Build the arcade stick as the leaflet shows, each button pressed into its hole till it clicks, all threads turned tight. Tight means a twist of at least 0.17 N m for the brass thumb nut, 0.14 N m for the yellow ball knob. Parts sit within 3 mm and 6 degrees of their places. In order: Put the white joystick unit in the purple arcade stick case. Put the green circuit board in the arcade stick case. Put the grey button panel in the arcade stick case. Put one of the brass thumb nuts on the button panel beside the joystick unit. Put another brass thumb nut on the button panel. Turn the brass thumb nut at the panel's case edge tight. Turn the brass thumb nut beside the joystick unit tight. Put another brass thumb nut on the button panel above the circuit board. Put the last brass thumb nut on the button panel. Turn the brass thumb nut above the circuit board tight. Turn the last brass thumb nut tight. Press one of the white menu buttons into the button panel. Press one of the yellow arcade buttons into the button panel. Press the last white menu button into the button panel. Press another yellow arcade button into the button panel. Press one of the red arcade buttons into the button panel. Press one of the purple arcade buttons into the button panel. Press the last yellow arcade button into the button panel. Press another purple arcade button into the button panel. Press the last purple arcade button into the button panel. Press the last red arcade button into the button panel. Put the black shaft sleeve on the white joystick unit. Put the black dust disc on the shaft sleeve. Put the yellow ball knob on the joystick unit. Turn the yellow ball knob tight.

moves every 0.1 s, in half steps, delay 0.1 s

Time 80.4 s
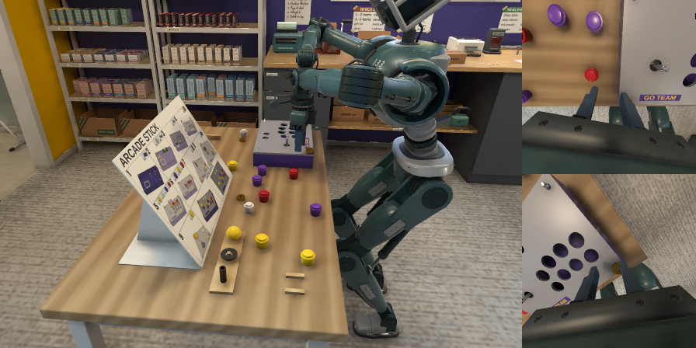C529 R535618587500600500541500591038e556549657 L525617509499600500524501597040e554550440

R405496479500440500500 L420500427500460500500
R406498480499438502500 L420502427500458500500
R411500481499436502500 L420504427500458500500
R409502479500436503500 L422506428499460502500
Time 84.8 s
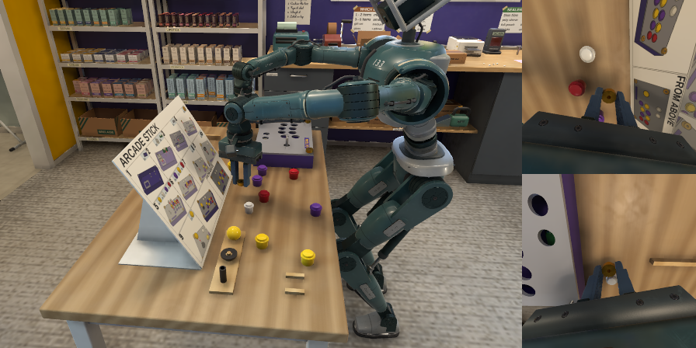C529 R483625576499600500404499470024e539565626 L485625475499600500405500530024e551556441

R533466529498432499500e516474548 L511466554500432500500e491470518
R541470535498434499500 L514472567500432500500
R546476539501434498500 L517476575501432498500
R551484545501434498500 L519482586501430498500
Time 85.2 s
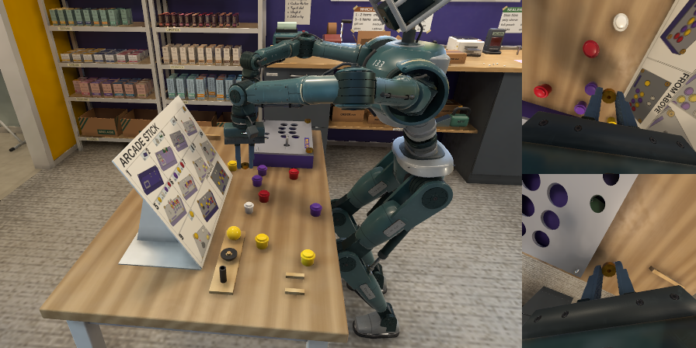C529 R491619583499600500431500428024e543560638 L488618489500600499402500480024e548550445

R554490548500438500500 L521488596500430500500
R545494540500452500500 L522494599500432500500e472474549
R532498528501468498500 L521496596500434500500e474474553
R517500514501482498500 L518500590500434500500e475478554
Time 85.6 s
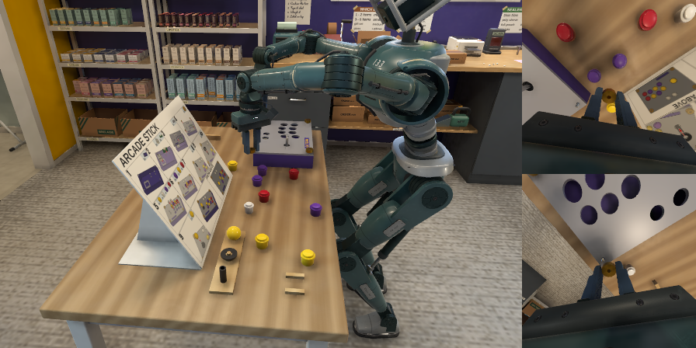C529 R500617592499600500461500408024e548560649 L492617509500600499424499435024e542545455

R508500506 L518500583500436500500e478484551
R503498502500498500500 L513500564502450501500e483486540
L509500543502466501500
L504500524501480498500
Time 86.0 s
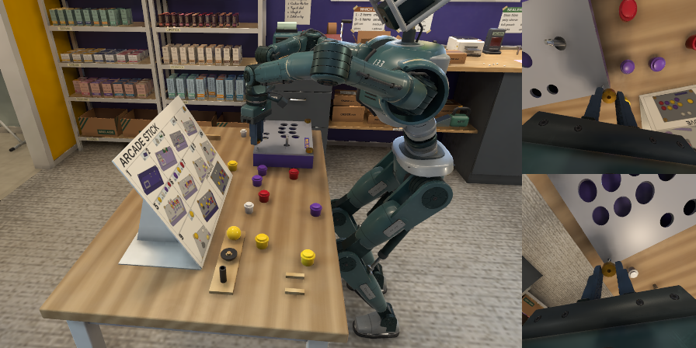C529 R502617593499600500465500406024e549560650 L495617523499600499453499412024e538542465

L503500510501492498500
L500500503500498500500
hold
hold
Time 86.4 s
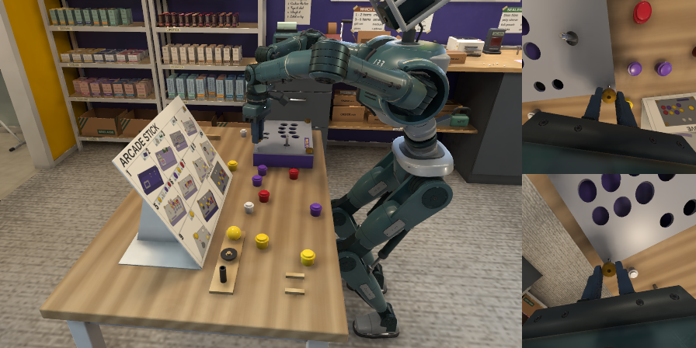C529 R502617593499600500464500407024e549560650 L495617525500600499457499410024e538542466

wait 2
R500502500 L500502500
R500508500 L500506500
R500512500 L500510500
R500512500 L500512500
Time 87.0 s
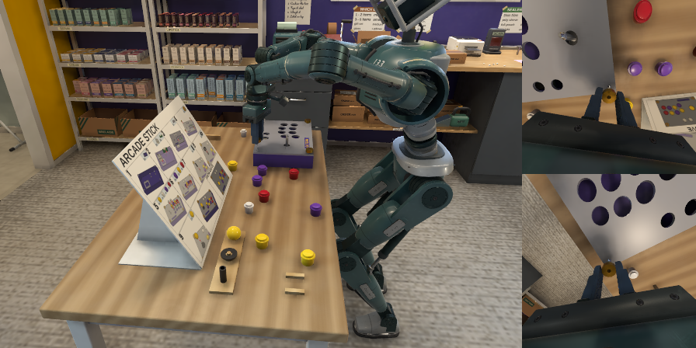C529 R502619593500600500464500407024e549560650 L495618525500600500457499410024e538543466

R500510500 L501512498
R500510500 L501512498
R500512500 L500510500
R500512500 L500510500
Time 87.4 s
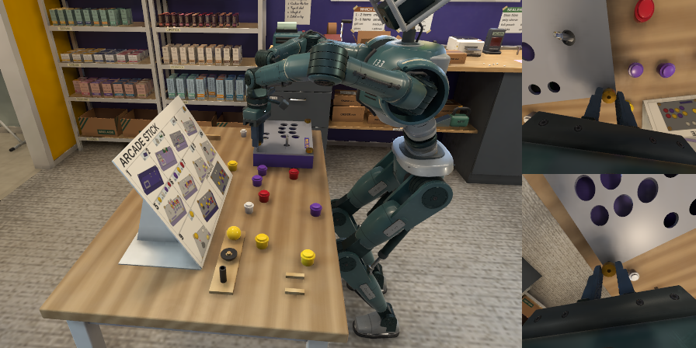C529 R502621592499600500464500407024e549561650 L495620524500600499457499410024e537543466

R500512500 L500512500
R500512500498500499500 L500512500
R500512500 L500512500
R500510500 L500510500
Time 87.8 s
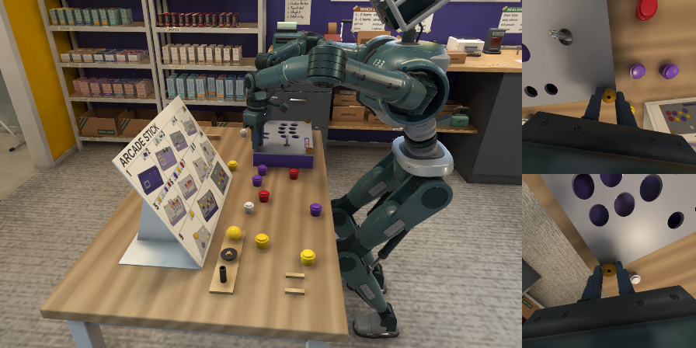C529 R502624593500600500465500407024e549563650 L495623525500600500457499410024e537545466

R500508500 L500508500
hold
hold
R500504500500544500500 L500502500500532500500
R500504500500586500500 L500502500500562500500
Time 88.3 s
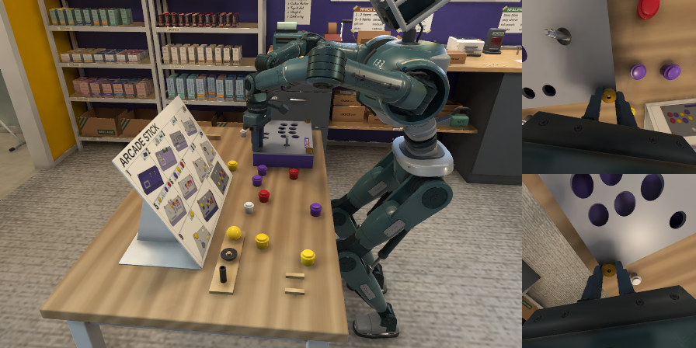C529 R502624593500600500461500408024e549563650 L495624525499600499455499411024e537546466

R498504499500602500500 L500502500500574500500
R498504499500604500500e498492496 L500502500500576500500e500508497
R498504499500606500500 L500502500500578500500
R498504499500606500500 L500502500500576500500
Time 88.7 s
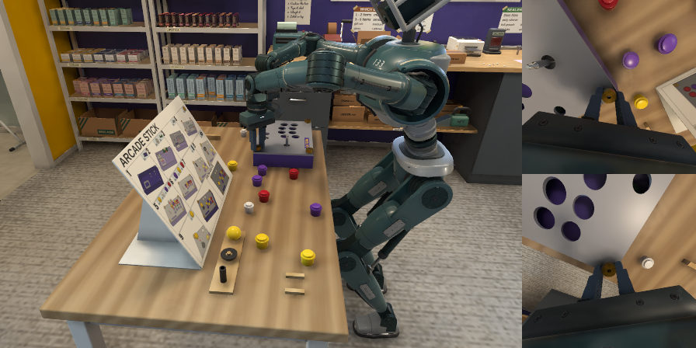C529 R501624592500600500409500459024e549562650 L495624525499600499415499448024e536548465

R498504499500606500500 L500502500500576500500
R498504499500606500500 L500502500500576500500
R498504499498606499500 L500502500500576500500e500506497
R498504499498606499500e498492496 L500502500500576500500
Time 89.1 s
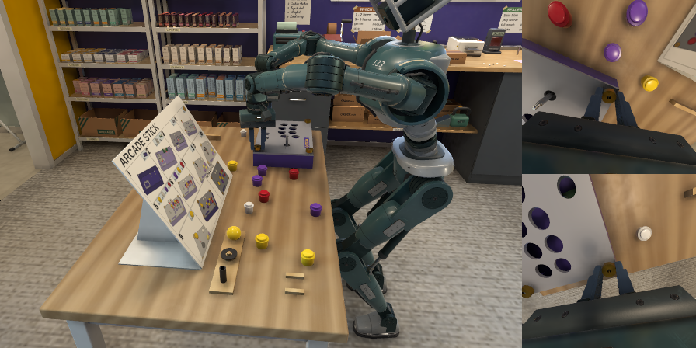C529 R501624592500600500406500535024e549562650 L495624525499600499400499502024e536550464

R500504500500606500500 L502504501500576500500
R500504500500606500500 L502504501500576500500
R499504502500606500500 L502504501500576500500
R499504502500606500500 L503504500500576500500
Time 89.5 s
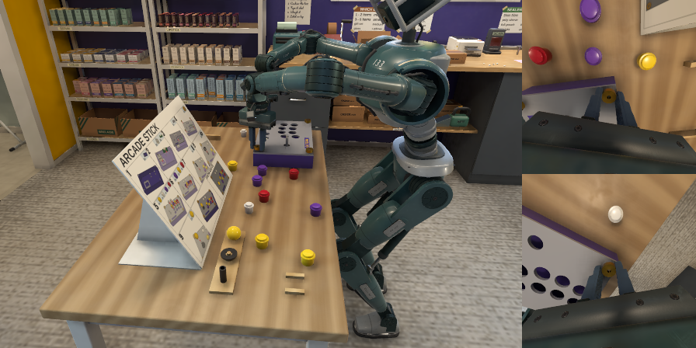C529 R501624593500600500458500591024e549560650 L495624525499600499417500556024e536552463

R499504502500606500500e500492497 L503504500500576500500
R500504500500606500500 L503504500501576498500
R500504500500606500500 L503504500501578498500e500506497
R500504500500604500500 L503504500498576499500
